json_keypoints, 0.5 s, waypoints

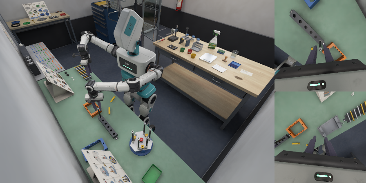R 355 -295 1111, 0 0 -100, -77 -64 0, 37. L 524 9 996, 0 0 -100, 71 -70 0, 28. Base. Camera 863 730 1935, -53 -46 -71, -65 76 0
{"right": {"points": [354.8, -295.2, 1230.5, 377.0, -276.8, 1110.6, 333.2, -312.9, 1110.5]}, "left": {"points": [524.1, 8.9, 1116.4, 541.1, -7.7, 996.4, 507.3, 25.7, 996.4]}, "base": [0.0, 0.0, 0.000]}

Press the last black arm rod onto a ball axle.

{"right": {"points": [355.5, -294.8, 1230.2, 377.7, -276.6, 1110.3, 333.4, -312.1, 1110.1]}, "left": {"points": [523.5, 9.4, 1126.4, 531.4, 2.1, 1006.4, 517.1, 16.1, 1006.3]}, "base": [0.5, 0.1, 0.001]}
